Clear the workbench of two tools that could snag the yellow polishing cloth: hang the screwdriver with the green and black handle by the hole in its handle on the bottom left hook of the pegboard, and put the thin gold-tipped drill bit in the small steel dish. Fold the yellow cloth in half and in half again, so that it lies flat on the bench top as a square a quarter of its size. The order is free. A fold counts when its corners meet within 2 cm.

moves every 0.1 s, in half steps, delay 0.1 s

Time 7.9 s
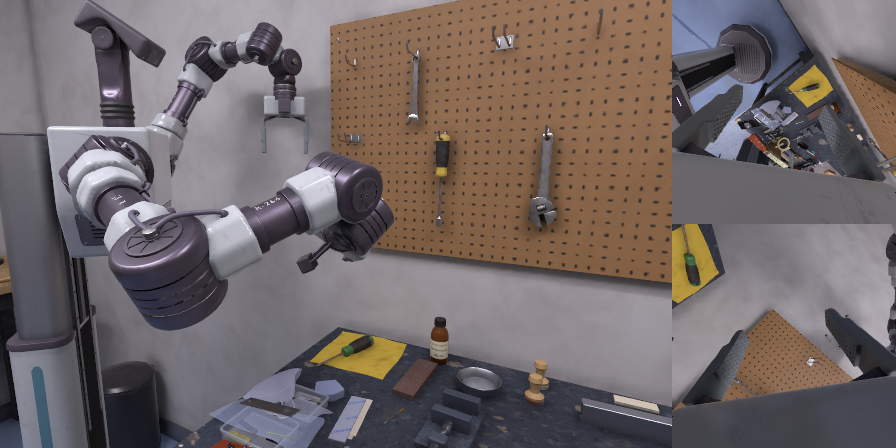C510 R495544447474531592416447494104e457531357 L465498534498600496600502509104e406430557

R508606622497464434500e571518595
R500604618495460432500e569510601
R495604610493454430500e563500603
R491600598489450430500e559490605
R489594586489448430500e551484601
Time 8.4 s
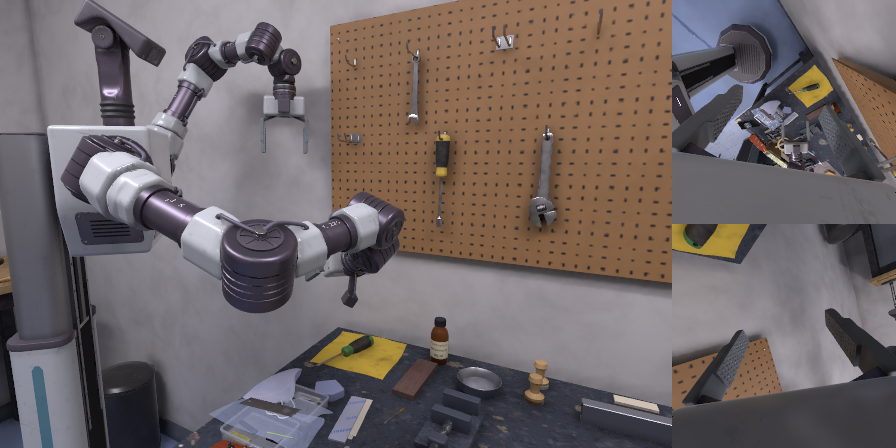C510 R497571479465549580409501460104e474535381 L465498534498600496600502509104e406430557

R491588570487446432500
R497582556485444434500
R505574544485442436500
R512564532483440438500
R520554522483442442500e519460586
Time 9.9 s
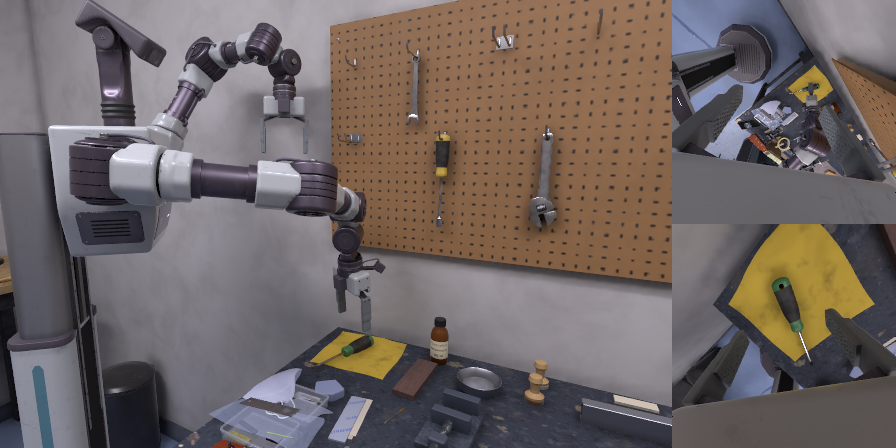C510 R513608501508599514554507416104e487515439 L465498534498600495600502509104e406430557

R510496496494490492500
R502498498498496496500
hold
R498498498
hold
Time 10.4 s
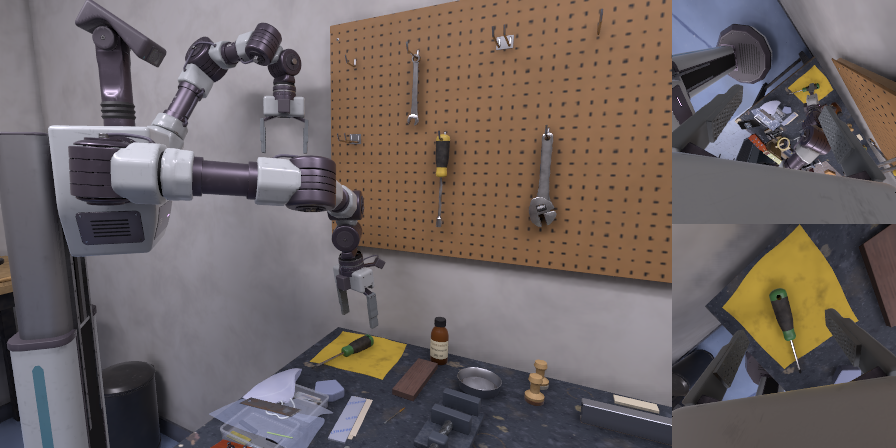C510 R515607501514598511561500421104e487513441 L465498534498600495600502509104e406430557

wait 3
R496498496
hold
hold
R496500498500500500460
R494518496500500500460
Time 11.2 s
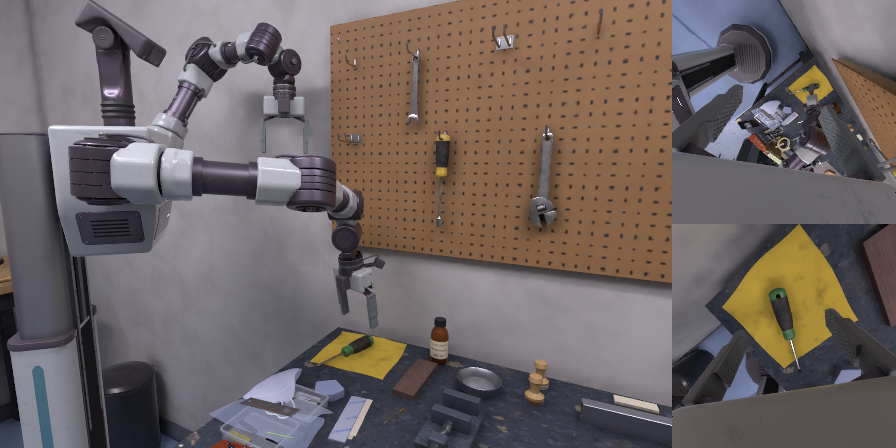C510 R515607501514598511561500421104e487513441 L465498534498600495600502509104e406430557

R490540496500500500460
R490550496500500500460
R490546496500500500464
R494528496
hold
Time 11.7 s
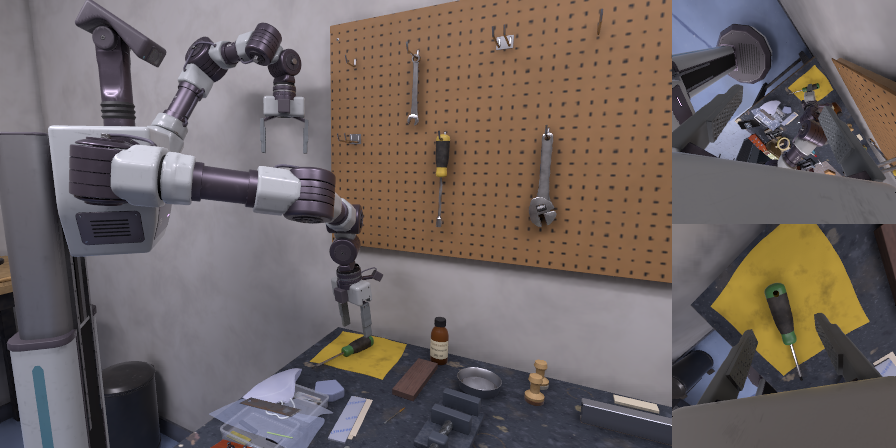C510 R514617500513599511561500421072e486519441 L465498534498600495600502509104e406430557

R498498498
hold
hold
hold
R498518498500500500496
R498538498
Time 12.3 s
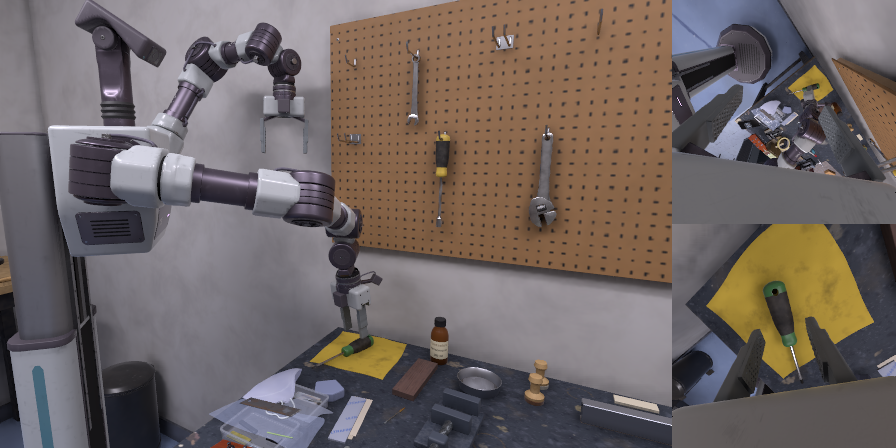C510 R513618500513599511561500421054e486520441 L465498534498600495600502509104e406430557

R498544498
R498538498
R498534498
R498530498
R498518500
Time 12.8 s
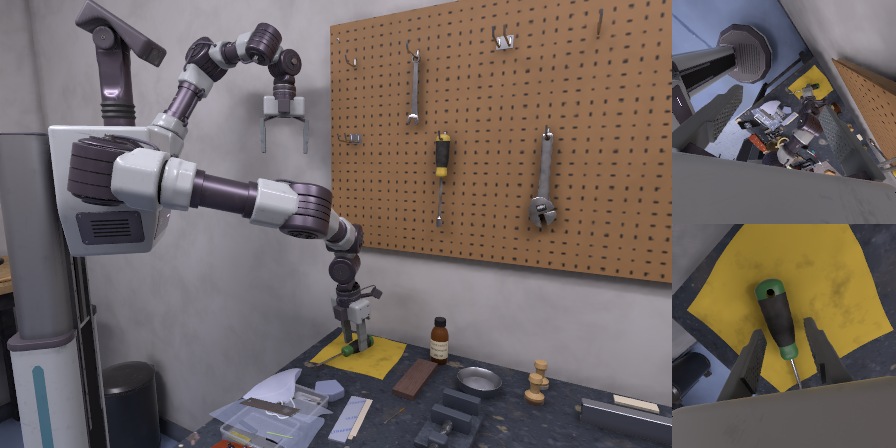C510 R514628500513599510561500421050e484527444 L465498534498600495600502509104e406430557

R496508500500500498460
R498502498500500498460
R498500498500500500460
R498498498500500500460
R498498498
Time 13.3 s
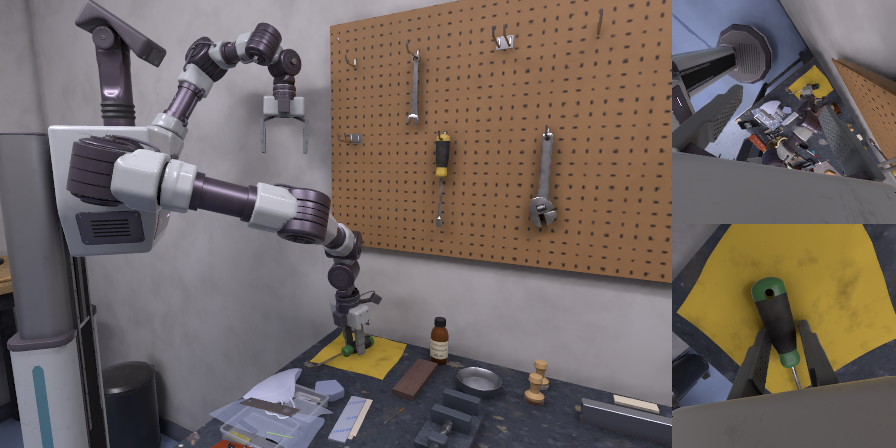C510 R513631500514599510561500421033e483529445 L465498534498600495600502509104e406430557

hold
hold
hold
hold
hold
R498464498
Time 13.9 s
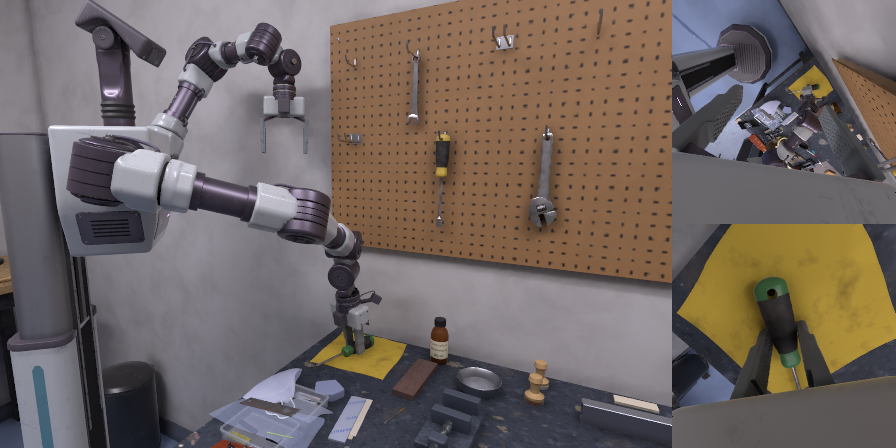C510 R513631500514599510561500421032e483529445 L465498534498600495600502509104e406430557

R498430498
R500408494e518434484
R498406486500498500500e516434474
R500392478502494496500e517428454
R502382470504492494500
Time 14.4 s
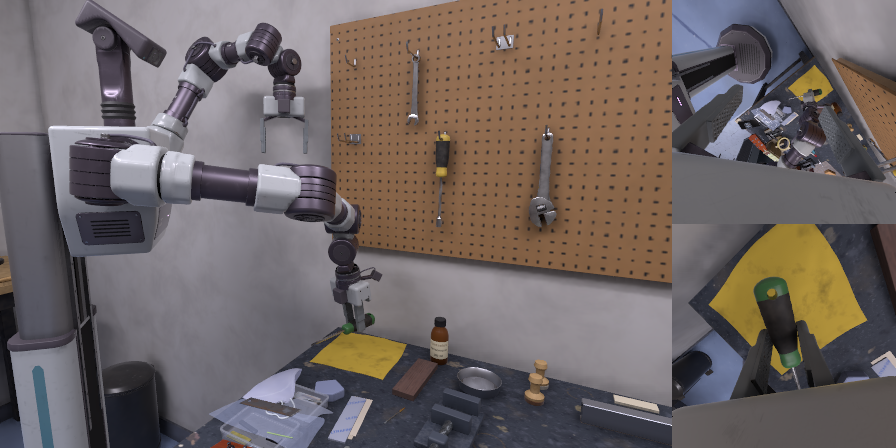C510 R514612498515598511562500422032e487518440 L465498534498600495600502509104e406430557

R502378466504490492500
R502376464506490492500
R500378464506490492500
R502376464504490492500
R502376468504490492500
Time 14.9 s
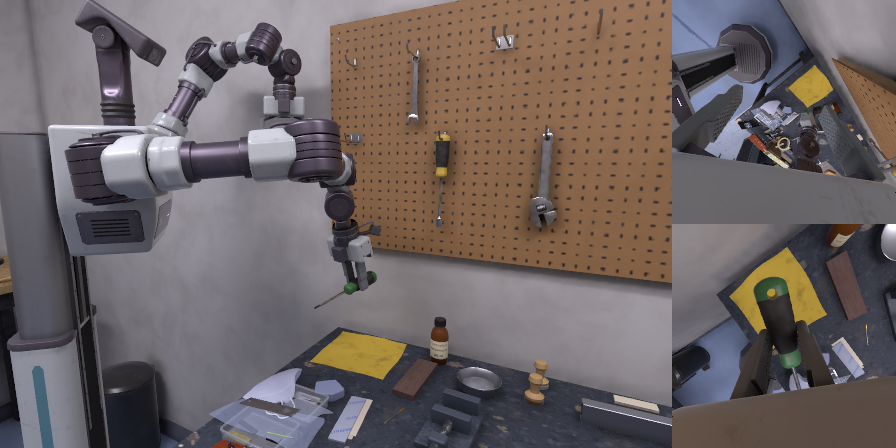C510 R515581490521596518568498427032e489498422 L465498534498600495600502509104e406430558

R500374474504490492500e479408458
R498374480504490492500e472404466
R496370488504490492500e464398472
R494370500506490492500e462410482
R494370508506490492500e464424488
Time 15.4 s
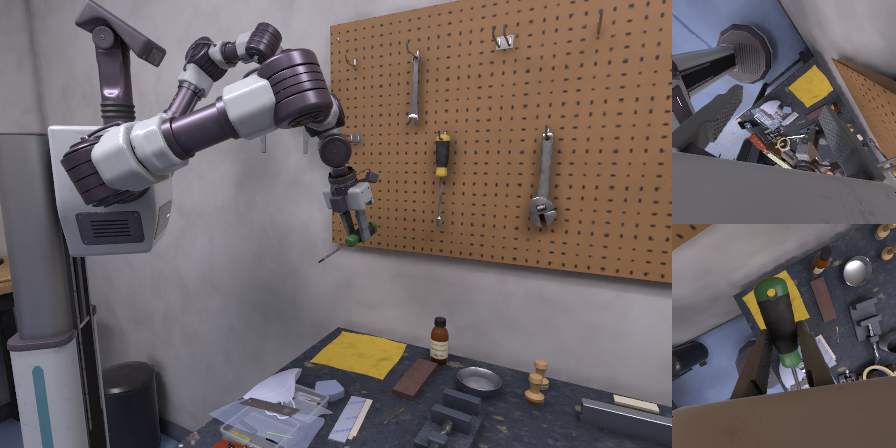C510 R515548485527593524574496433032e483475411 L465498534498600495600502509104e406430557

R492374518506492494500e468436500
R490374526508492494500e462430510
R488378532506490492500e454428515
R488376534506490492500e454434521
R486376534506490492500
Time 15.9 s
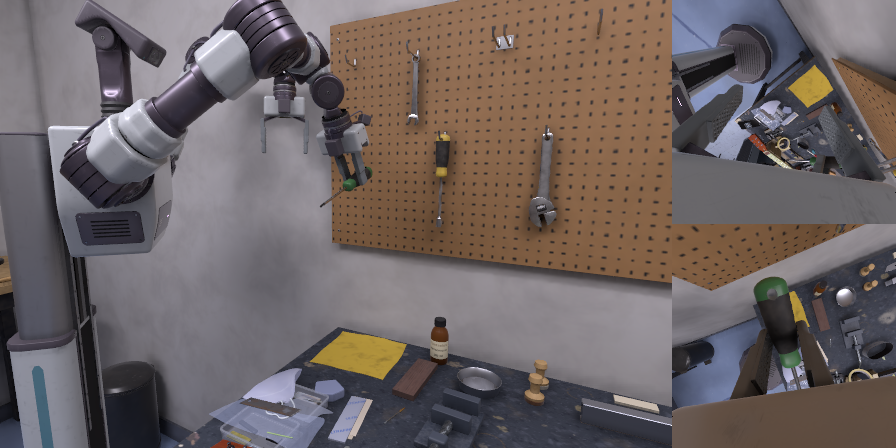C510 R513516491531590532579494440032e472455410 L465498534498600495600502508104e406430557

R486374534508490492500
R488378534508492492500e454446533
R490384532506492492500e446444535
R492426520504494494500e464464526
R494472506
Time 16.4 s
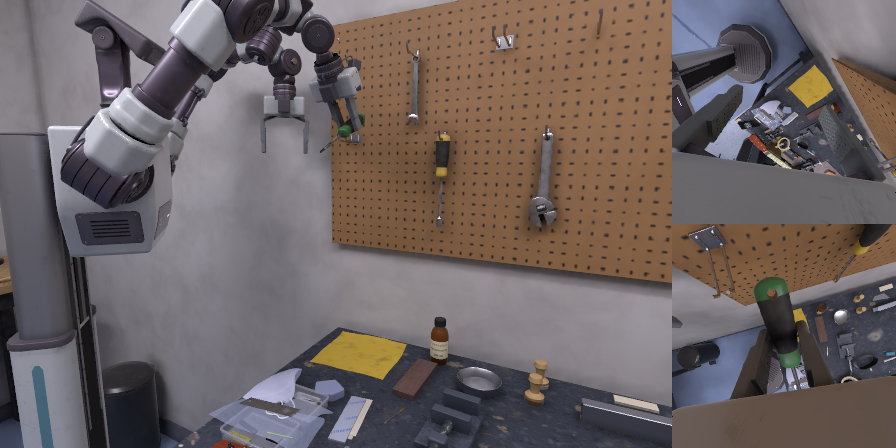C510 R510485499533586540584492446032e459439417 L465498534498600495600502509104e406430557

hold
hold
hold
hold
R480502514498502498500
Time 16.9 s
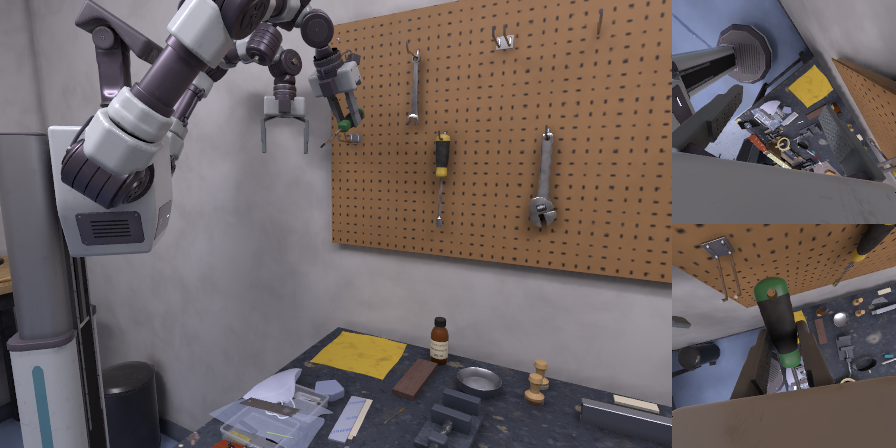C510 R510484499533585540584492446032e458438418 L465498534498600495600502509104e406430557

R466508528494504494500
R462510534494506492500
R464510534494506494500
R474514526496504496500
R484516518
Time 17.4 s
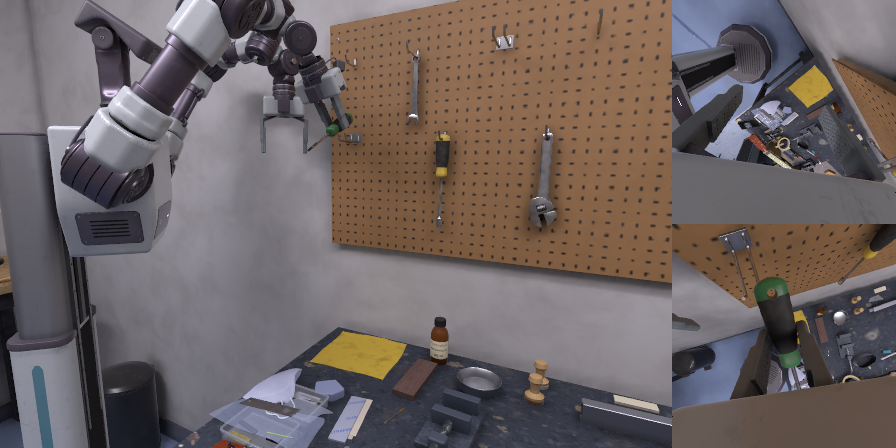C510 R503487507539585535581486443032e456436424 L465498534498600495600502509104e406430557

R494518510
R498516506500500500500
R500510502
hold
hold
